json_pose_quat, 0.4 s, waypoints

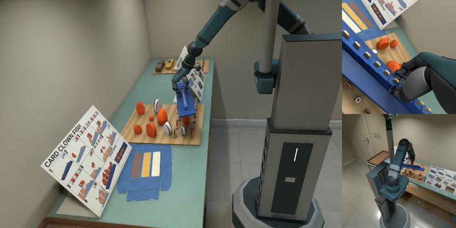R 7 573 1037, 14 -15 -98, -24 95 -18, 12, tips 16 33 124, 24 60 126, 7 60 125. Base. Camera -1181 348 1637, 83 21 -52, 19 -98 -9
{"arm": {"position": [0.007, 0.573, 1.037], "rotation": [0.058, -0.126, 0.987, -0.082], "gripper": 0.012, "thumb": [0.016, 0.033, 0.124], "index": [0.024, 0.060, 0.126], "middle": [0.007, 0.060, 0.125]}, "base": [0.000, 0.000, 0.000]}

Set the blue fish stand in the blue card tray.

{"arm": {"position": [0.008, 0.573, 1.038], "gripper": 0.000, "thumb": [0.019, 0.060, 0.113], "index": [0.021, 0.043, 0.120], "middle": [0.006, 0.046, 0.118]}, "base": [-0.100, 0.009, -0.182]}
